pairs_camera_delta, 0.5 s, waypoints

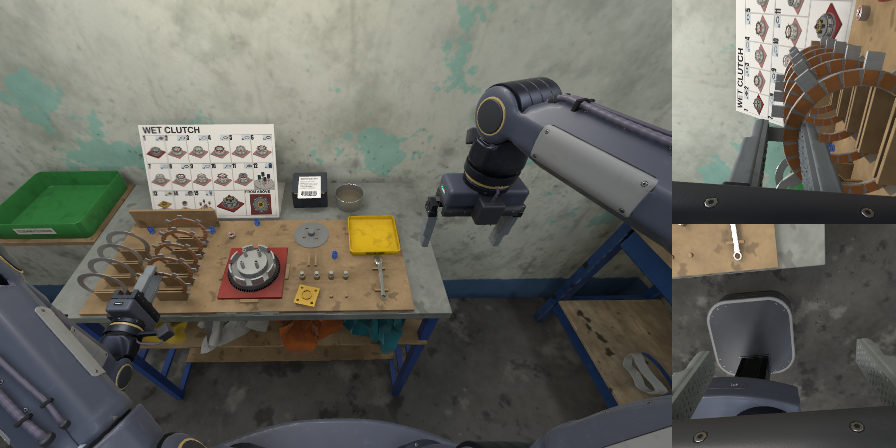R 212 24 513, 0 70 72, 100 -1 1, 110. L -427 119 705, -1 -72 70, 0 70 72, 23. Base. Camera 722, 0 -70 -72

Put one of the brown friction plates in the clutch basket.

R: position x=+0 y=+0 z=+0 rotation rx=+0.0 ry=+0.0 rz=+0.0 | L: position x=+12 y=-50 z=-42 rotation rx=-5.0 ry=+0.3 rz=+0.5 grip=-10
